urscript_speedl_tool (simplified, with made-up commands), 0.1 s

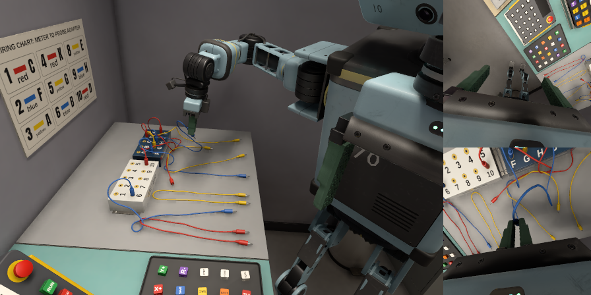R -69 417 767, -9 100 2, 12 -1 99, 11. L 152 170 147, -1 100 0, -63 -1 78, 110. Base. Camera 587, 4 53 85, 100 -7 0

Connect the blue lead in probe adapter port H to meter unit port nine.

right: speedl(in_tool([0.208, -0.148, 0.033, -0.04, 0.65, 0.05]), a=5)
right: rq_move(255)
left: speedl(in_tool([0.000, 0.000, 0.000, 0.00, 0.00, 0.00]), a=5)
left: rq_move(0)
set_base([0.000, 0.000, 0.00])
